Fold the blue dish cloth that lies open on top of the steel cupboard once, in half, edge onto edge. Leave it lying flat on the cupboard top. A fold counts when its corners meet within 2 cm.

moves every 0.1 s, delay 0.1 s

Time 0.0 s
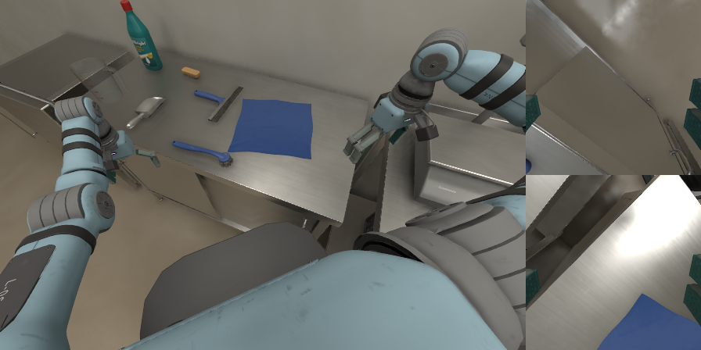C558 R571599331500600500407500462120e614551290 L403631335500600500407500463120e425578279

hold
R499500500500500501500
R493502501500502503500
R484505502500506508500
R474507504499511514500
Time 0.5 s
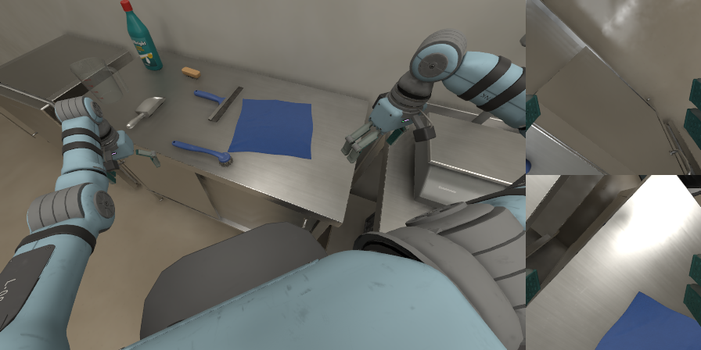C558 R567600331494600500406494466120e614554290 L403631335500600500407500463120e425577279

R463506506498515520500
R453504509496519526500
R443500511492523531500
R435494514488527537500
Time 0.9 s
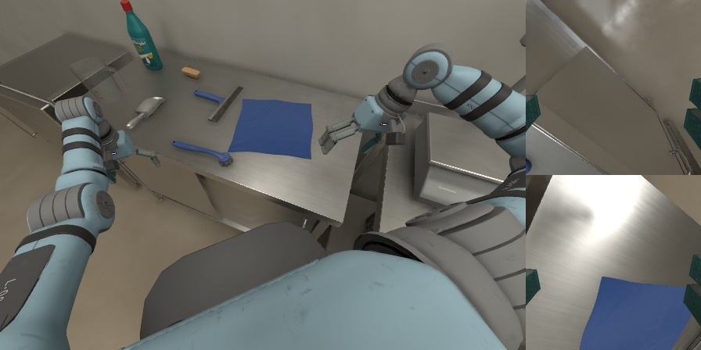C558 R551602334464593500407465490120e613560291 L403631335500600500407500463120e425578279

R430484518483531542500
R430473523475534546500
R434461528467534551500
R443453534459533555500
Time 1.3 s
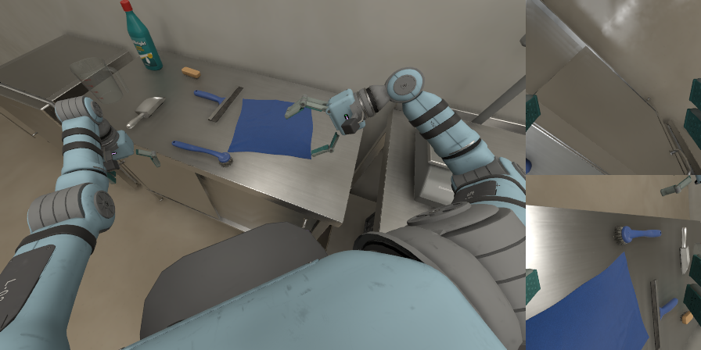C558 R522594342417556504452425545120e605579293 L403631335500600500407500463120e425578279

R455448542451531559500
R471450549444526562500
R486459556437521567500
R499477560433515570500
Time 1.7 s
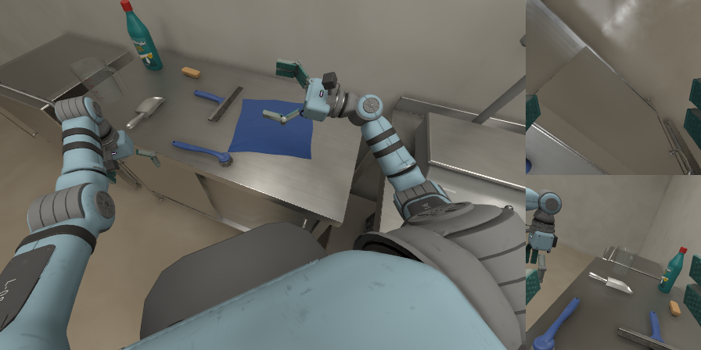C558 R505573361406484529532481593120e587600293 L403631335500600500407500463120e425578279

R505500561429509574500
R503527556429504577500
R494553551429504578500
R482569542436510566500
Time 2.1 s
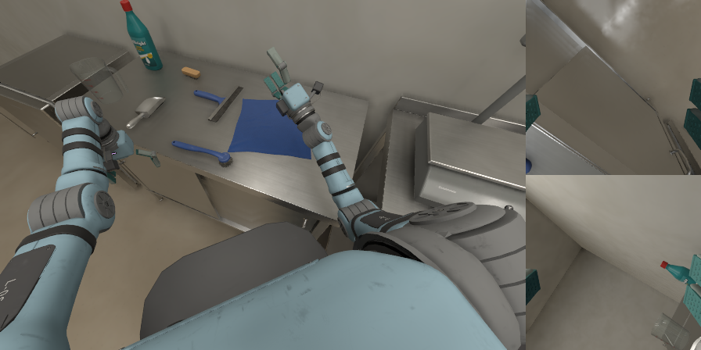C558 R506577387452458577490590543120e559614289 L403631335500600500407500463120e425578279

R472570531444515542500
R465566518450513521500
R462560502451508514500
R466553488452507516500
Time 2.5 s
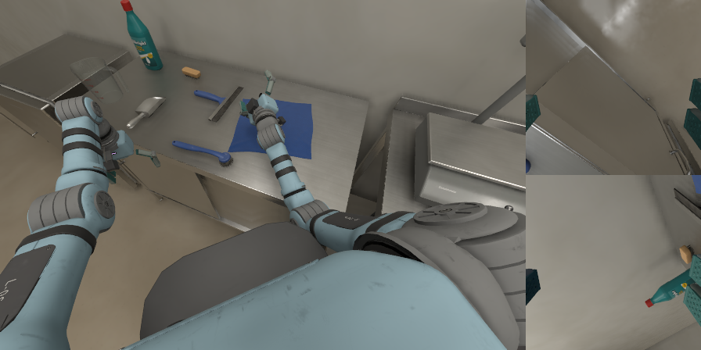C558 R493606399481512597439576479120e530613288 L403631335500600500407500463120e425578279

R472546477453509517500
R480541470453512516500
R496535473455514509500
R519527483458514501500
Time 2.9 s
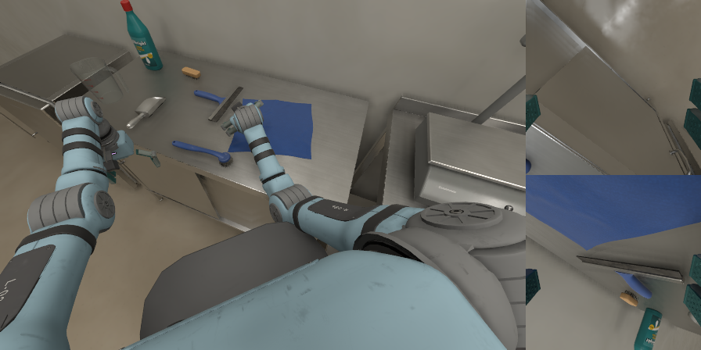C558 R483627387486573567418529451120e517601297 L403631335500600500407500463120e425578280

R540516491462513495500
R550504493467513494500
R551494490470513495500
R547486487472513497500
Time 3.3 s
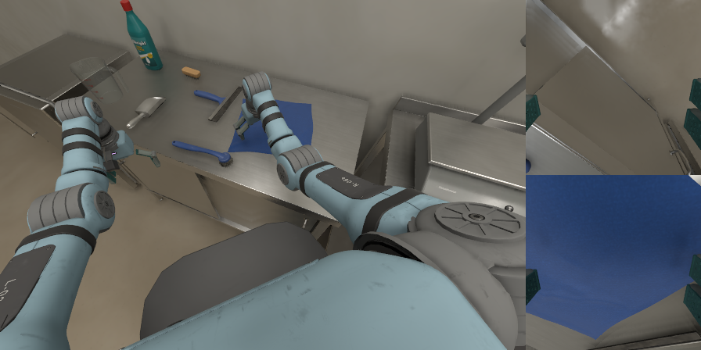C558 R498631383499596529411512456120e522590310 L403631335500600500407500463120e425578279

R541482484475512498500
R534481483479511498500
R527482485483509499500
R521484488487507500500
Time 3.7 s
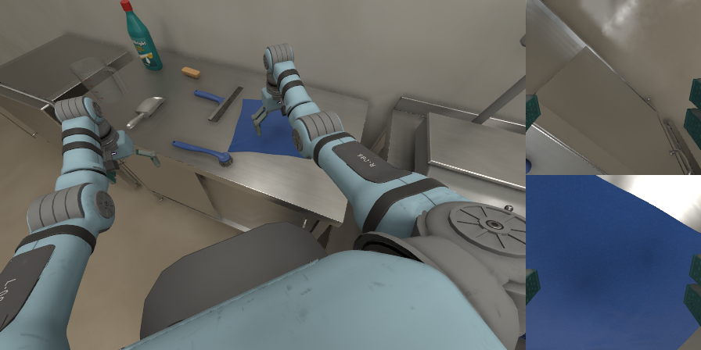C558 R515623376502600492404500470120e531574323 L403631335500600500407500463120e425578279

R515488491491505500500
R509492494494503499500
R505496497497502499500
hold
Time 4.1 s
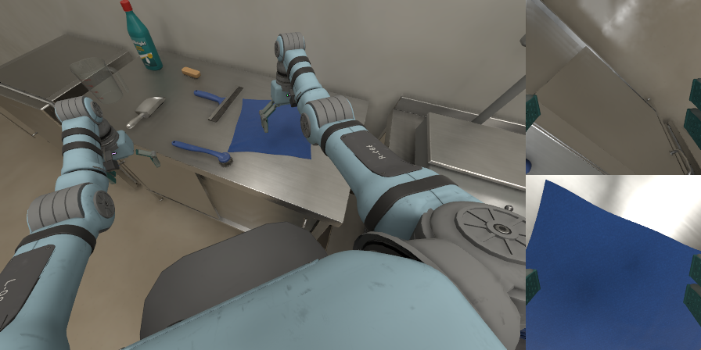C558 R519620373502599483403497475120e533570325 L403631335500600500407500463120e425577279

hold
R500508500506501501460
R500515499511501503500
R501518498513501503500
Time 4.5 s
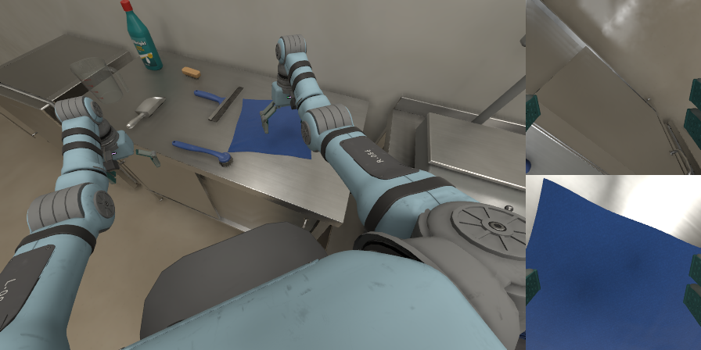C558 R520622373500600491403497477111e535579322 L403631335500600500407500463120e425577279

R501519498513501503500
R500519498513501504500
R501517498513502504500
R501517498513502503500
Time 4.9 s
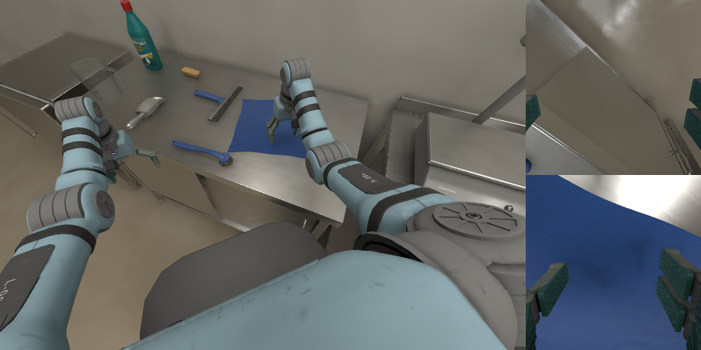C558 R520630372494599511402497478080e540595313 L403631335500600500407500463120e425577279

R500516498512501503500
R500510498508500502500
R500503499
hold
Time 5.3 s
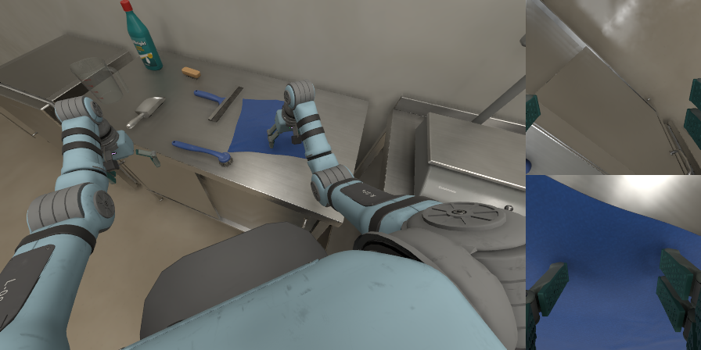C558 R520635372492597523402497479080e543603306 L403631335500600500407500463120e425577279

hold
R500500500
R500502500
R500504500
